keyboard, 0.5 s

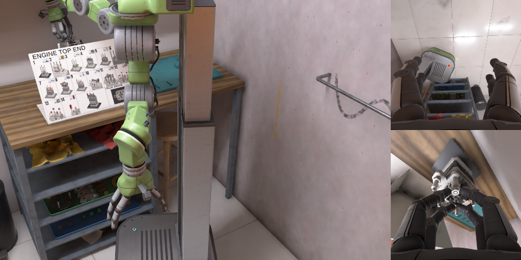R -596 751 1956, 25 97 -4, 17 0 99, 15, tips 18 -16 146, 18 15 146, -18 8 146, -18 -9 146. L -143 857 896, 0 100 0, -88 0 -47, 126, tips 18 74 147, 18 -74 147, -18 -74 147, -18 74 147. Base. Camera 1782, 1 54 84, 100 -2 0

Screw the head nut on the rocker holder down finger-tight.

R> f1 w5 q17 j2 z3 thumb 0 0 1 index 0 0 1 middle 0 7 1 ring 0 -5 0
